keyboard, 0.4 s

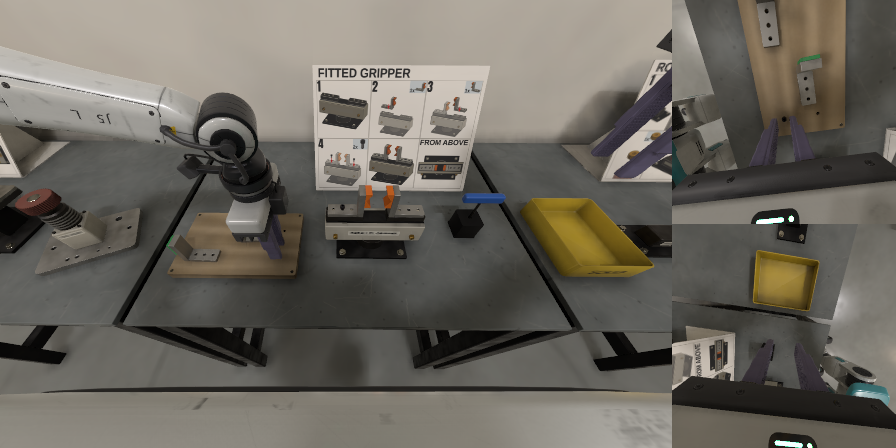R 422 203 283, 0 100 0, -1 0 -100, 40. L -123 396 248, 0 100 0, 1 0 100, 22. Base. Head 0 52. Camera 1302, 0 79 62, 100 0 0

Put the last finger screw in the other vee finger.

L> a1 f16 w1 x4
